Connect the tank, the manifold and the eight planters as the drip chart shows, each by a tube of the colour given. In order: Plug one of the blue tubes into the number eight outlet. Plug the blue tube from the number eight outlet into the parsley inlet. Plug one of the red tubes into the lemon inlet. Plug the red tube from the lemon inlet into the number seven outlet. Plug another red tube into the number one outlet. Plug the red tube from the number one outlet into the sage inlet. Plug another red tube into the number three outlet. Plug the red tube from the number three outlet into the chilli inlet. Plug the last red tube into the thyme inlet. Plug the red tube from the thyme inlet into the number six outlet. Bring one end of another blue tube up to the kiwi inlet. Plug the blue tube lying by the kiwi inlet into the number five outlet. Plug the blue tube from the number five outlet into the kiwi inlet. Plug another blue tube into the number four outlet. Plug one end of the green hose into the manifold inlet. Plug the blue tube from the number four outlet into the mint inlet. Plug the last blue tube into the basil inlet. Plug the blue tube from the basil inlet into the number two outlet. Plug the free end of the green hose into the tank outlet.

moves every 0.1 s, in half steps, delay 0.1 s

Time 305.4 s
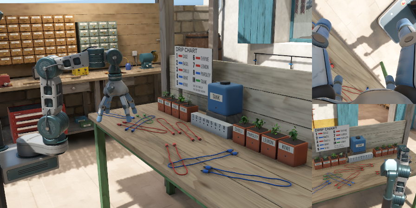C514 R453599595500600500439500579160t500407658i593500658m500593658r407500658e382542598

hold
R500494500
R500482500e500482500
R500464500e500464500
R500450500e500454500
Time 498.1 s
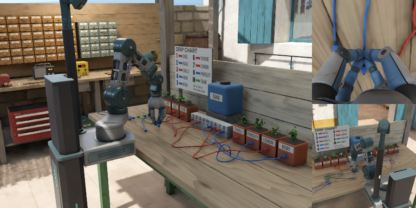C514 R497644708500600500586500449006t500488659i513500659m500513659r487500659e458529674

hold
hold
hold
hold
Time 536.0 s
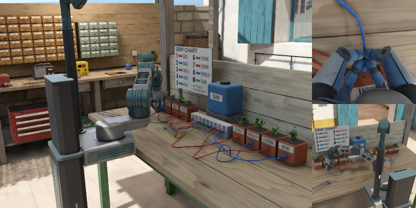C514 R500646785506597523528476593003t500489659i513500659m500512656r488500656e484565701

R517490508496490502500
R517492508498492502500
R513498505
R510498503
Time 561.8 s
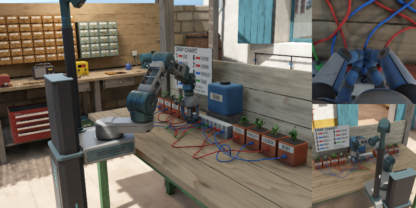C514 R548645713505600503523496597003t500490659i512500659m500512658r489500659e508548659

hold
hold
R504500502t500515491i477500486m500479488r521500487
R496500496t500519489i472500482m500474484r526500483
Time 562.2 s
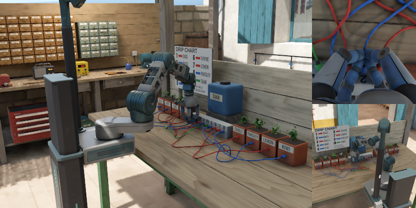C514 R548645714505600502523496597002t500490659i511500659m500512658r489500659e508548659

R496500496t500512492i481500487m500482488r518500488
Rt500498497i497500495m500497496r503500495
R500500498t500488500i508500498m500507499r492500498
Rt500488500i510500499m500509500r490500499
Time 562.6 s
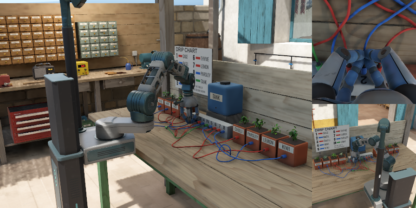C514 R547645713506600503523495597003t500490657i512500658m500513658r488500658e507547658

Rt500489501i511500500m500509500r490500500
Rt500496500i507500501r494500501
Rt500499500i502500501m500502500r499500501
R498496500t500501500i499500500m500499500
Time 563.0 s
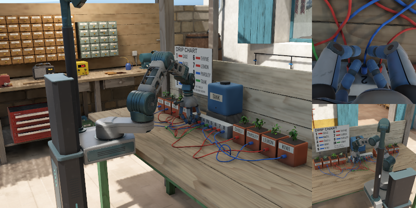C514 R547645713506600504523495597025t500478658i522500657m500522657r478500657e507547658

R489480495r501500500
R477462490500496500500m500499500
R460454486498476500500
R450454487496454500500
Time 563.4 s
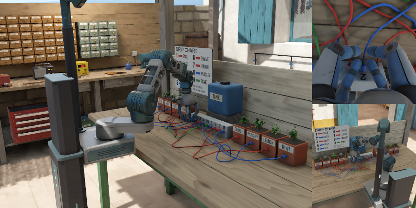C514 R544640712506600504520495598023t500479658i521500657m500521657r479500658e505544656

R445462491494436503500
R443470495494426503500e474486478
R444476499494422503500
R446476503494422503500
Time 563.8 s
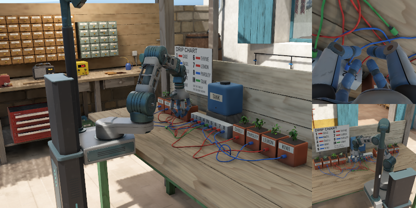C514 R532632710504600503472499596023t500479658i521500657m500521657r479500657e499539650

R445480509494422503500
R443484512494426503500
R445482513496434504500
R447484515498444504500
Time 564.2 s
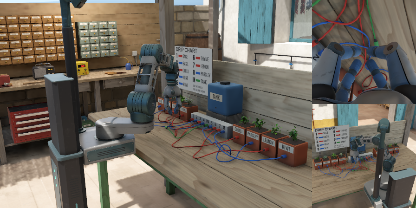C514 R522628711502600501429501571023t500479658i521500657m500521657r479500657e494536649

R455488516498464502500
R463490516498482500500
R479494510500494500500
hold
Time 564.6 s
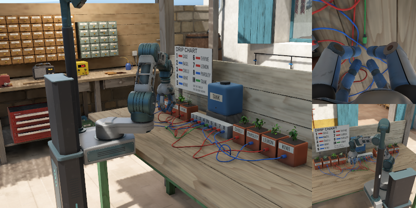C514 R511625715500600500412501547023t500479658i521500657m500521657r479500657e491535650

hold
hold
R505524485500498500500
R509550469500496500500
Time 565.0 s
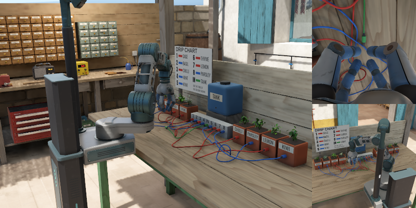C514 R511626715500600500411500546023t500479658i521500657m500521657r479500657e490535650

R512570463500494500500
R511578465500492500500
R508576475500494500500
R504568483e509524507
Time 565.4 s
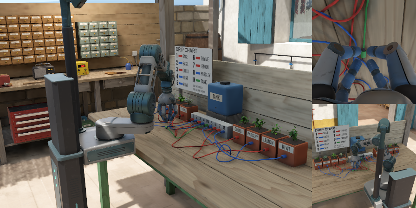C514 R513641707500600500409500542023t500479658i521500657m500521657r479500657e492537650

R503552490
R501538494
R500532498
R500528500
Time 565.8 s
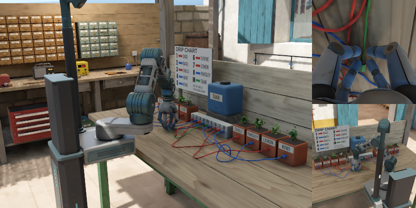C514 R514651705500600500409500542023t500479658i521500657m500521657r479500657e494541652

R500516500
R500512500t500505500i496500500m500496500r504500500
hold
Rr504500500
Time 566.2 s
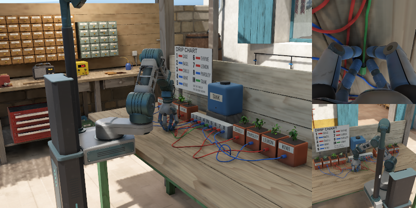C514 R514653705501600500409500542019t500481657i520500657m500519657r481500657e494542653

R500512500500498502500t500505500i496500500m500496500r504500500
Ri496500500m500496500r504500500
Rt500504500i496500500m500496500r504500500
Rt500504500i496500500m500496500r504500500
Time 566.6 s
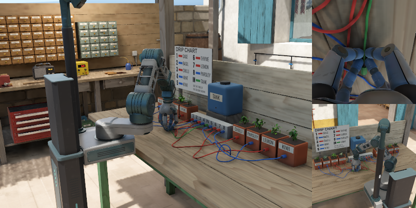C514 R514653705500600500409500541010t500486657i516500657m500515657r485500657e494542653

Rt500505500i495500500m500495500r505500500
Rt500505500m500495500r505500500
Rt500506499i494500499m500494499r506500499
Rt500501499i493500499m500493499r507500499
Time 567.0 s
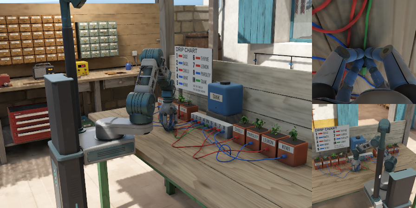C514 R514653705500600500409500541008t500488659i515500659m500514659r486500659e494542653

Ri492500499m500492499r508500499
R498514498t500504498i496500498m500496498r504500498
R498506498t500507497i492500495m500492495r508500495
R498496498t500508497i492500495
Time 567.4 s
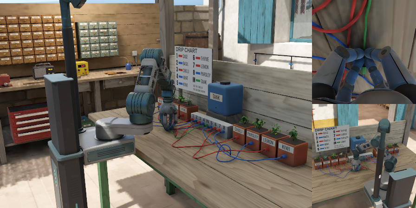C514 R514653705500600501409500541007t500488659i514500659m500513660r487500660e494542653

R498480500
R500466500
R500462498
R500462498
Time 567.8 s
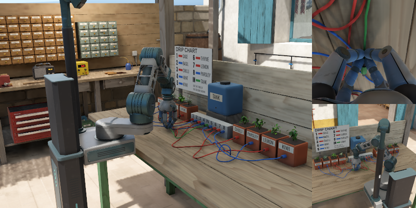C514 R514648705500600500409500541006t500489659i513500658m500513659r487500659e494541651

R498474500
hold
hold
hold
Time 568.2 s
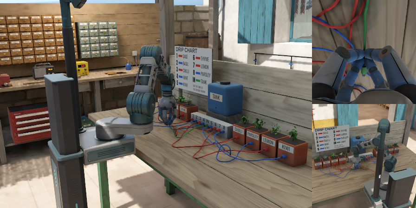C514 R513644705500600500409500541006t500489659i513500658m500513659r487500659e493538649

hold
R506488481500504500500i492500496m500491496r509500496
R514476460500508500500t500507497i491500496m500490496
R522464438500518498500r510500496
R527458427500530498500m500490495r510500495
